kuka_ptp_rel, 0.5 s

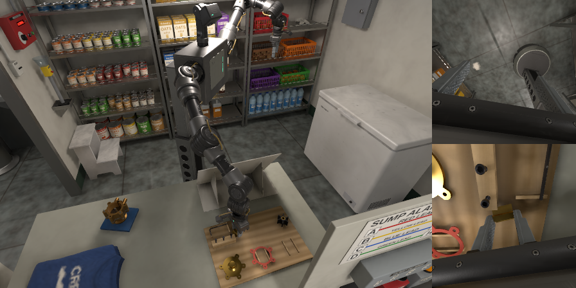R joints 63 53 -99 39 -57 13 31, 473 -648 43, 0 0 -100, -77 64 0, 33. L joints -6 131 3 115 -66 35 126, 371 518 481, 0 0 -100, 0 -100 0, 110. Torso joints 940. Base. Camera 627 -1197 1023, -31 71 -63, 93 37 -4

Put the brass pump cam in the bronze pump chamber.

R: PTP_REL {A1 4.59, A2 5.58, A3 0.31, A4 12.48, A5 -3.19, A6 -4.60, A7 -6.54}
R: GRIP(0.1)
L: PTP_REL {A1 -0.37, A2 0.10, A3 0.15, A4 -0.23, A5 0.10, A6 0.05, A7 -0.01}
